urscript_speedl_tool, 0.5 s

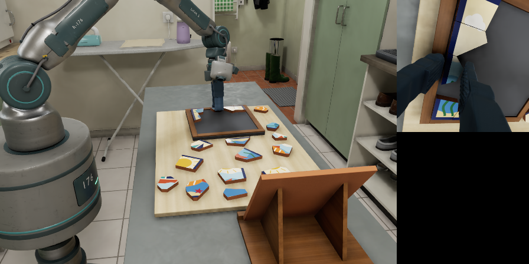R 65 452 1132, 4 97 -23, 12 -23 -97, 28. Base. Camera 1355, -1 44 90, 100 2 0

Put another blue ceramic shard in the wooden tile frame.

speedl(in_tool([0.028, 0.046, -0.048, 0.00, -0.02, 0.10]), a=5)
rq_move(108)
set_base([0.000, 0.000, 0.000])
